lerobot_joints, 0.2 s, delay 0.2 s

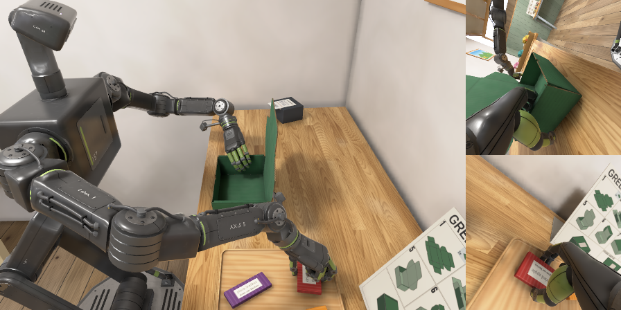R joints 84 33 -105 69 57 -48 63, 657 -229 828, 0 0 -100, 99 -14 0, 54, tips 15 12 124, 24 81 125, 6 81 125, -10 40 63, -21 40 57. L joints 27 53 -29 98 96 -62 -86, 484 233 846, 43 -15 -89, 8 99 -13, 50, tips 15 -15 125, 21 -79 125, 4 -79 126, -13 -80 122, -27 -81 110. Torso joints 398. Base. Camera 509 -769 1543, -5 84 -55, 100 3 -5
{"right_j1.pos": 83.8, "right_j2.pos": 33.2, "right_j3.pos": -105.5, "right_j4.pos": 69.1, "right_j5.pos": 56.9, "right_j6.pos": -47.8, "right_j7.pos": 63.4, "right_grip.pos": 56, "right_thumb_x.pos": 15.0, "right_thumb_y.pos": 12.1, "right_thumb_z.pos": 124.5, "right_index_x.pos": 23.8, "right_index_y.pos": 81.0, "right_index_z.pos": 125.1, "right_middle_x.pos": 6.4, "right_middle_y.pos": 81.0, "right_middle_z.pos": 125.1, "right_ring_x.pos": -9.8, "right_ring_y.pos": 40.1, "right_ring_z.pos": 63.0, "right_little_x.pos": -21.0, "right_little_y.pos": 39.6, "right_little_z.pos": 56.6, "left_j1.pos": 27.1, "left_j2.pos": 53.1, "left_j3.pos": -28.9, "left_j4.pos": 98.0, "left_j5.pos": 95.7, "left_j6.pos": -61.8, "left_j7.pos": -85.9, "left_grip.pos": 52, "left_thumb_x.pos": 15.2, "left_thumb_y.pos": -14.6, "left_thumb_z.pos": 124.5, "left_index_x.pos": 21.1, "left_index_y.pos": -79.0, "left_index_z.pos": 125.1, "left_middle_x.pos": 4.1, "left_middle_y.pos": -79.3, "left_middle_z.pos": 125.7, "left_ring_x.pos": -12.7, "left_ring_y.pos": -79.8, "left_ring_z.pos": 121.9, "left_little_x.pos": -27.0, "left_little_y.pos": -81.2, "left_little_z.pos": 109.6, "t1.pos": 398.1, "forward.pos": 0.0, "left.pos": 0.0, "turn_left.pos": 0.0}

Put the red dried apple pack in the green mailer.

{"right_j1.pos": 85.7, "right_j2.pos": 34.2, "right_j3.pos": -105.7, "right_j4.pos": 71.7, "right_j5.pos": 57.4, "right_j6.pos": -49.5, "right_j7.pos": 63.8, "right_grip.pos": 41, "right_thumb_x.pos": 15.2, "right_thumb_y.pos": 21.5, "right_thumb_z.pos": 123.6, "right_index_x.pos": 22.8, "right_index_y.pos": 75.2, "right_index_z.pos": 124.7, "right_middle_x.pos": 6.3, "right_middle_y.pos": 75.2, "right_middle_z.pos": 124.3, "right_ring_x.pos": -9.7, "right_ring_y.pos": 40.1, "right_ring_z.pos": 58.1, "right_little_x.pos": -20.7, "right_little_y.pos": 40.0, "right_little_z.pos": 52.8, "left_j1.pos": 27.1, "left_j2.pos": 53.1, "left_j3.pos": -28.9, "left_j4.pos": 98.0, "left_j5.pos": 95.7, "left_j6.pos": -61.8, "left_j7.pos": -85.9, "left_grip.pos": 52, "left_thumb_x.pos": 15.5, "left_thumb_y.pos": -14.7, "left_thumb_z.pos": 124.5, "left_index_x.pos": 21.1, "left_index_y.pos": -79.2, "left_index_z.pos": 125.1, "left_middle_x.pos": 4.2, "left_middle_y.pos": -79.4, "left_middle_z.pos": 125.6, "left_ring_x.pos": -12.7, "left_ring_y.pos": -80.0, "left_ring_z.pos": 122.0, "left_little_x.pos": -27.1, "left_little_y.pos": -81.3, "left_little_z.pos": 109.6, "t1.pos": 398.1, "forward.pos": 0.1, "left.pos": -0.1, "turn_left.pos": 0.0}
